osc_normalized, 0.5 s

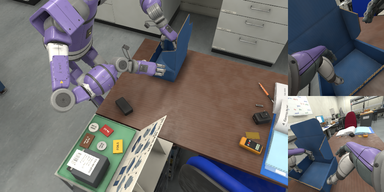R 410 2 890, -3 73 -68, 100 7 4, 85, tips 15 -3 124, 21 97 126, 4 97 125, -13 97 122. L 411 203 836, 2 -4 -100, -99 13 -2, 66, tips 15 -8 125, 21 -89 126, 4 -88 125, -13 -88 122. Base. Camera 768 -765 1771, -29 52 -80, 90 44 -4

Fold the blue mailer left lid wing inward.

[-0.227, 0.069, -0.033, -0.391, -0.021, 0.097, -0.77, 0.000, 0.000, 0.000, 0.000, 0.000, 0.000, 0.000, 0.000, 0.000, 0.000, 0.000, 0.000, -0.008, 0.312, 0.183, -0.348, -0.005, 0.000, -0.04, -0.002, -0.065, -0.005, -0.001, 0.056, -0.003, 0.000, 0.039, -0.003, 0.000, 0.022, 0.000, 0.000, 0.000, 0.000]
